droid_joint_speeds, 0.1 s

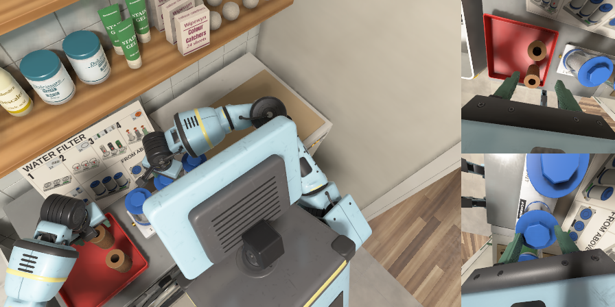R joints 145 7 -112 86 -58 76 132, 490 7 189, 0 0 -100, 89 46 0, 64. L joints 143 53 -100 106 109 -97 53, 467 271 237, 0 0 -100, -2 -100 0, 72. Torso joints 416. Base. Camera 85 157 1164, 31 -34 -89, -66 -75 6

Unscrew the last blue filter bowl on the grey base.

[0.00, 0.00, 0.00, 0.00, 0.00, 0.00, -0.01, 0.79, 0.00, 0.00, 0.00, 0.00, 0.00, 0.00, 0.00, 0.34, 0.000, 0.000, 0.000, 0.00]
